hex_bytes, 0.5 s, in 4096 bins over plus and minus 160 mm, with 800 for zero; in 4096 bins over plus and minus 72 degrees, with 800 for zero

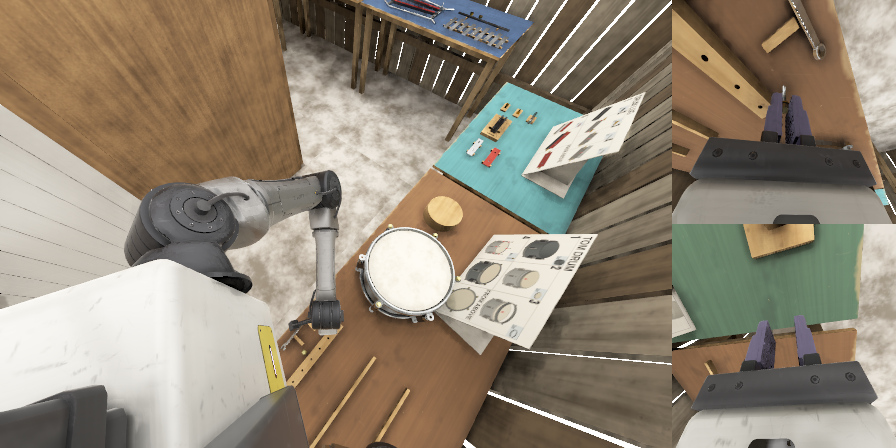R -254 734 -272, -17 93 -32, -73 9 68, 27. L -25 812 47, 0 100 0, -6 0 100, 9. Base. Head 70 64. Camera 868, 0 90 44, 100 0 0

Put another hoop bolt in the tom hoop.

800800800800800800B6777C7F05007F982577EFFF800800800800800
